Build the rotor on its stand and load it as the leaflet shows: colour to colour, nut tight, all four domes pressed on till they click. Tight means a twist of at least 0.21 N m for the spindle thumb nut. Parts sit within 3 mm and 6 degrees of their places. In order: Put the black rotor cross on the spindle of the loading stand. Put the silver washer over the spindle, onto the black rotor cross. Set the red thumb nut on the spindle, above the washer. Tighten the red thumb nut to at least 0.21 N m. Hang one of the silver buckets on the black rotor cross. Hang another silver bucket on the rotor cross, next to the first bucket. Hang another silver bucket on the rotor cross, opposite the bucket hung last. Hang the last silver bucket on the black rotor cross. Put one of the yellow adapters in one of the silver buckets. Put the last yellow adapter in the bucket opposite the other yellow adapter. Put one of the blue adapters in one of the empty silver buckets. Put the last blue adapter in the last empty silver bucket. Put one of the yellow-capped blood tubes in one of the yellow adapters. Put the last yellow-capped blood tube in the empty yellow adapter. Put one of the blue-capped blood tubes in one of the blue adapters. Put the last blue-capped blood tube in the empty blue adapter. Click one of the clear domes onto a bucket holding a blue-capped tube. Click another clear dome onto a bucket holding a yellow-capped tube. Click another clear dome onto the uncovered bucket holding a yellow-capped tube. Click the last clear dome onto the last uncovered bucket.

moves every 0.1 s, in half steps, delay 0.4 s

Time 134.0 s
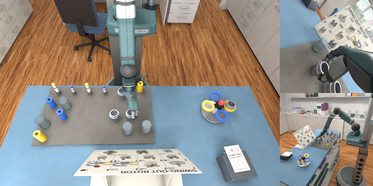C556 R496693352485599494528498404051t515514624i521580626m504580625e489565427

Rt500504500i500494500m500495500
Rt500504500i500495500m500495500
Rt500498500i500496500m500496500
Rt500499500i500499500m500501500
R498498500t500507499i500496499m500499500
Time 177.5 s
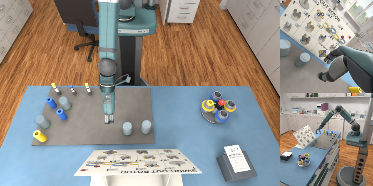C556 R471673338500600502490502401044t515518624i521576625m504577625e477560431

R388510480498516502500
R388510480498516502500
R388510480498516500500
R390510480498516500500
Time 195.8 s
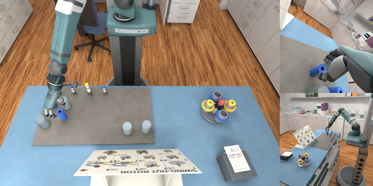C556 R404688352500600500449500414044t515517624i521577626m505576625e447572432

hold
Rt500507500i500493500m500495500
Rt500503500i500498500m499500500
Rt500507499i500495499m500498500
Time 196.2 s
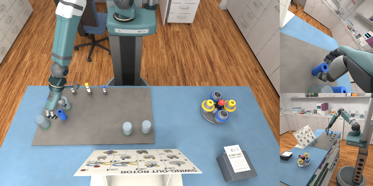C556 R404691352500600500449500414044t515517624i521577626m505576625e446574431

Rt500505500i500494500m500496500
Rt500504500i500495500m500490500
Rt500503500i500495500m500495500
Rt500499500i500499500
Rt500505499i500496499
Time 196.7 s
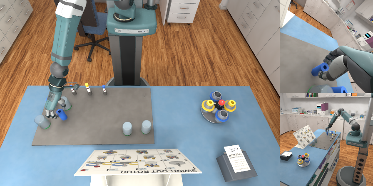C556 R404691352500600500449500414035t515523624i521572625m504574625e446574431

R500494500t501511497i499494498m500498499
R500482500t501516496i499491497m500497498
R500468500t501512497i500493498
R500460500t500508498i500494499m500497499
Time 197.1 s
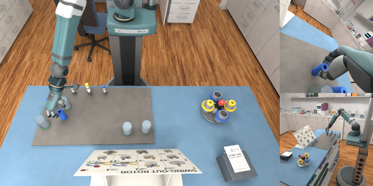C556 R404691352500600500449500414029t515524624i521567626m504568625e446574431

R500460500
R500476500
R500492500
hold
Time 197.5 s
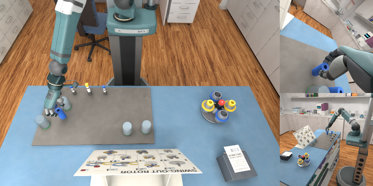C556 R404686352500600500449500414027t515526624i521567625m504568625e447572432

hold
R528490503500498500500
R557480507500492500500
R583478511500488500500
R602484513500486500500
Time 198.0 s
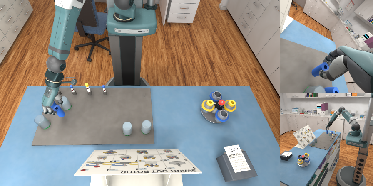C556 R404682352500600500449500414027t515526624i521567625m504568625e448568434

R608490514500484500500t501510498
R612492514500482500500t501511498i499493498
R612490514500480500500t502512497i499492498m500496499
R614490512502480500500t502513497
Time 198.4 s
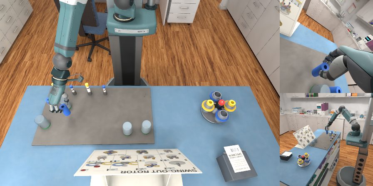C556 R415679353500600500454500411027t515526624i521567625m504568625e453563435

R614492512502480498500i500491498
R614492512500480498500t501513497
R614492514500480498500
R614490514500478498500
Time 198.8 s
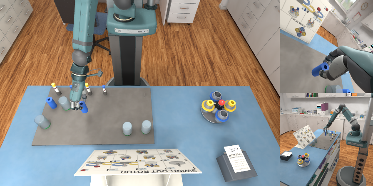C556 R438676356499600499467499406027t515526624i521567625m504568625e464556438

R616490512500476500500
R616492512502476500500
R616492514502478498500
R614492514500478498500
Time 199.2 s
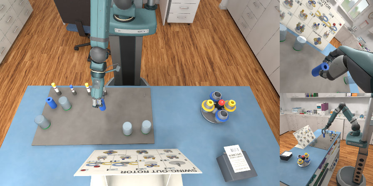C556 R462675359500600499481499402026t516526624i521566626m504568625e474551440

R616492516500476498500
R616490514500476500500
R616490514500476500500
R616490514500476498500
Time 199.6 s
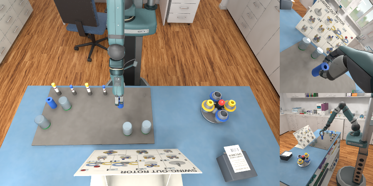C556 R486673362500600500499500400026t515526624i521566626m504568625e483549442

R616492516500476498500
R616492516500476498500
R614492516500478498500
R614490516500478498500
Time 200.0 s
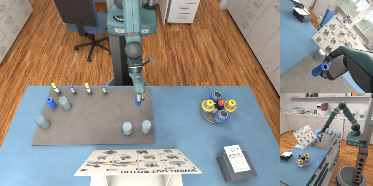C556 R509671364500600500517500401026t515526624i521566626m504568625e492548444

R614490516500478498500
R616492516500478500500
R614492516500480500500
R614490516500480498500
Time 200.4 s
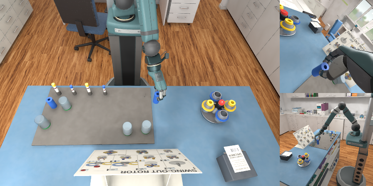C556 R533669367500600499534499406026t515526624i521566626m504568625e501548446

R614490518500482498500
R614490518500482498500
R612492516500482500500
R612492516500482500500
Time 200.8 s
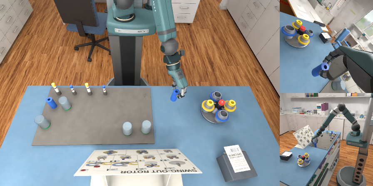C556 R557667370500600499548499413026t515526624i521566626m504568625e510551447

R612490516500484498500
R610490518500484498500
R610494518500484498500
R604498515500486498500t500512497i499491497
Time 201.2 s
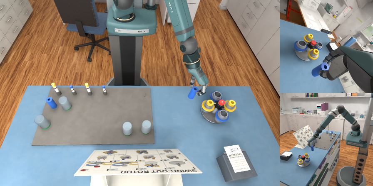C556 R581665373500600500560500420026t515526624i521566626m504568625e520555447

R581506513500490498500
R553512509500494498500
R527508506
R508502503498498498500t500508498i500494498m501497499
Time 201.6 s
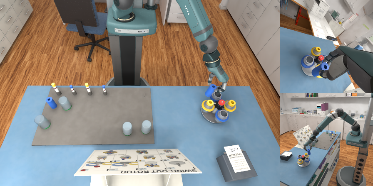C556 R605664376500600500570500428026t515526624i521566626m504568625e530563447

hold
hold
Ri499495499
hold
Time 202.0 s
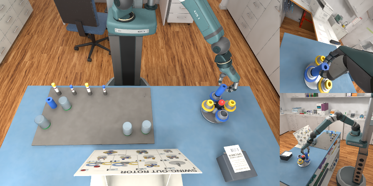C556 R618666377501600500573500432026t515526624i521566625m504568625e537570446

R498500500
hold
hold
hold
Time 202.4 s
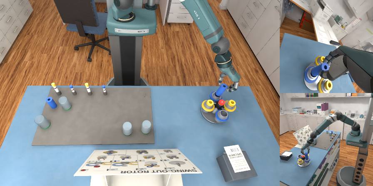C556 R618665378501600499574499432027t514526624i521566625m504568625e537570446

R498504500
R498510500
R498514500
R500512500t502509499
R500506500
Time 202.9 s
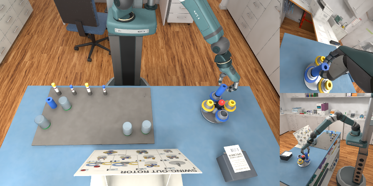C556 R618666378501600499574499432027t514526624i521566625m504568625e537570446

hold
hold
R500522500
R500542500
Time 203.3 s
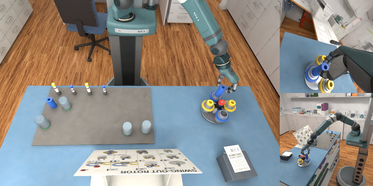C556 R618668378501600499574499432027t515526624i521567625m504568625e537571446

R500552500
R500550500
R498540500
R498530500
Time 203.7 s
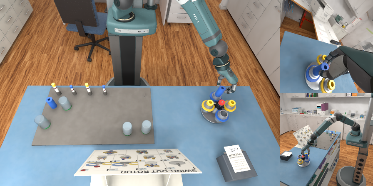C556 R618672378501600499574499432027t516526625i521567625m504568625e538572445

R500516500
hold
Rt500510497
Rt499509498i500494499
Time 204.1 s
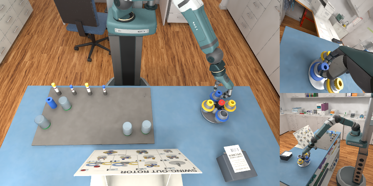C556 R618681378501600499574499432027t516526625i521567625m504568625e540577443

Rt500507498i500495499m500498500
Rt500502500i500498500m500499500
Rt500499500i500501500m500501500
Rt500497500i500503500m500503500
Rt500495500i500506500m500506500
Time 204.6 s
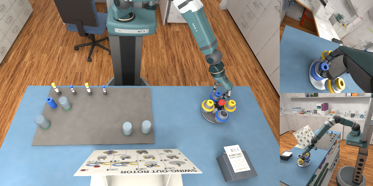C556 R618682378501600499574498432027t516526624i521567625m504568625e540578443

Rt500492500i500509500m500510501
R500500500t500494500i500506500m500511501
Rt500497500m500504501
R498492500i500501500m500499500
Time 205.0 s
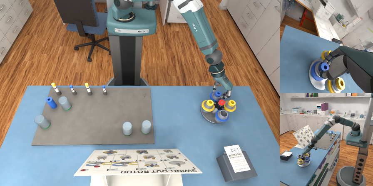C556 R618682378501600499574498432030t515524625i521568625m504569624e540578443

R492468501500502500500
R480444500t500501500
R450436499500506500500
R419444497500510500500
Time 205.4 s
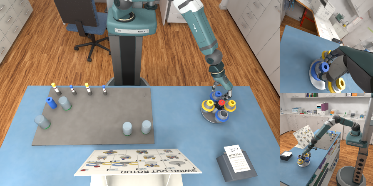C556 R618683378501600499574499432046t515517625i521576625m504579625e541579443

R401464495502512502500
R391482494502514502500
R387498494500516502500
R387504494500516500500
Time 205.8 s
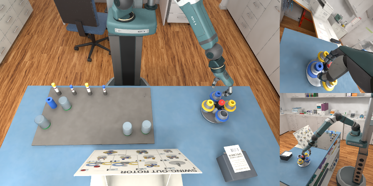C556 R613673377502600499572498431045t515517625i521576625m504577625e536570445

R387508494500516502500
R387508494502516502500
R385508492502518502500
R385508492500520502500
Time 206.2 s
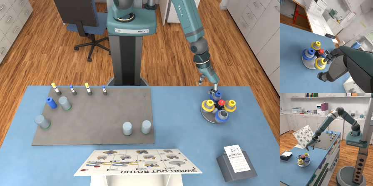C556 R590668377502600499565498424044t515517625i521576625m504577625e524558447

R385508492500520500500
R385506492500520502500
R385506492500522502500
R385508492500522502500
